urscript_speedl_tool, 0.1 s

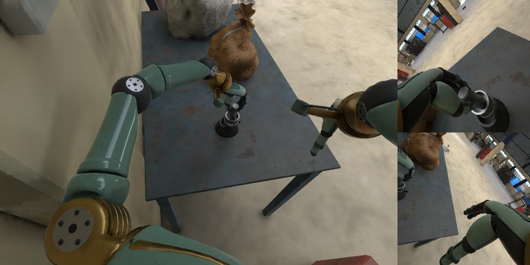R 250 339 234, 0 100 0, 58 0 82, 81, tips 13 -10 103, 18 89 104, 3 89 105. L 114 501 448, 0 100 -1, -92 0 -39, 15, tips 13 -25 104, 20 -55 105, 4 -51 104. Camera 1394, 0 82 57, 100 0 0

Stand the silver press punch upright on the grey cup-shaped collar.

speedl(in_tool([0.000, 0.000, 0.000, 0.00, 0.00, 0.00]), a=5) # right
rq_move(0) # right
set_thumb([0.000, 0.000, 0.000]) # right
set_index([0.000, 0.000, 0.000]) # right
set_middle([0.000, 0.000, 0.000]) # right
speedl(in_tool([-0.052, 0.016, 0.034, 0.00, 0.00, 0.00]), a=5) # left
rq_move(255) # left
set_thumb([0.000, 0.000, 0.000]) # left
set_index([0.000, 0.000, 0.000]) # left
set_middle([0.000, 0.000, 0.000]) # left
